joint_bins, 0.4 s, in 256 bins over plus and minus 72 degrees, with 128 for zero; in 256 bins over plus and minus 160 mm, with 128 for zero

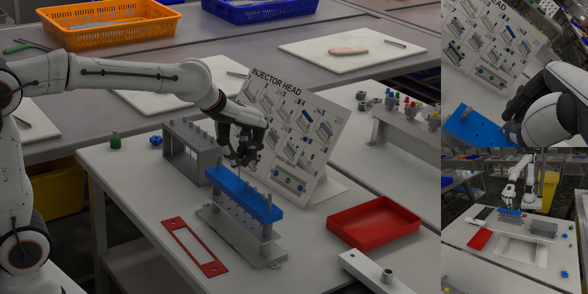R joints 18 -9 110 -4 43 -23, 592 -133 1055, 8 -3 -100, 98 -18 9, 1, tips 22 52 176, 33 73 178, 9 75 177, -14 60 81, -31 59 74. Torso joints 401. Base. Camera -425 -1088 1811, 62 63 -46, 72 -69 4

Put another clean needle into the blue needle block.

128 128 130 129 126 128 0 128 128 128 128 128 128 128 128 128 128 128 128 128 128 128 128 128 128 128
